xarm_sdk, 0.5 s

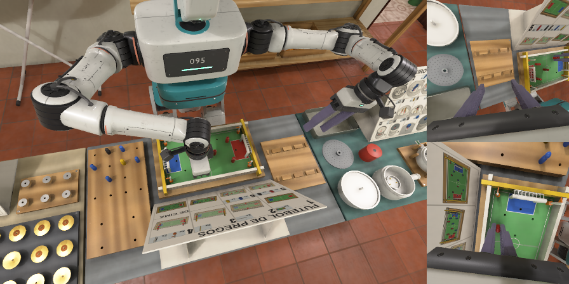R 420 -54 29, 0 0 -100, -100 0 0, 12. L 390 363 139, 0 -34 -94, 0 -94 34, 76. Base. Camera 672 -116 747, -43 18 -89, 23 97 8
right.set_servo_cartesian([420.4, -54.3, 28.8, -179.9, 0.2, -89.8])
right.set_gripper_position(81)
left.set_servo_cartesian([390.3, 363.3, 138.8, 160.3, -0.2, 0.2])
left.set_gripper_position(507)
base.move(0.0, 0.0, 0.0)

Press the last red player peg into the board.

right.set_servo_cartesian([420.4, -54.2, 21.3, -180.0, 0.2, -89.8])
right.set_gripper_position(1)
left.set_servo_cartesian([390.4, 363.3, 138.7, 160.3, -0.2, 0.2])
